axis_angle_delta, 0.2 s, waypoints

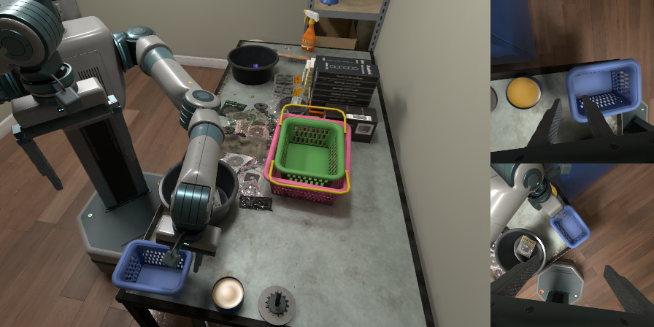R 628 -52 408, 0 0 -100, 0 -100 0, 128. L 763 34 128, -13 -14 -98, -67 -72 19, 42. Camera 1129 -37 834, -58 39 -71, 56 83 0

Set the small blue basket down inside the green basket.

right position: 0.1 0.0 0.0
left position: -0.6 -0.7 -5.0; rotation: 0.04 0.04 1.00 0.1
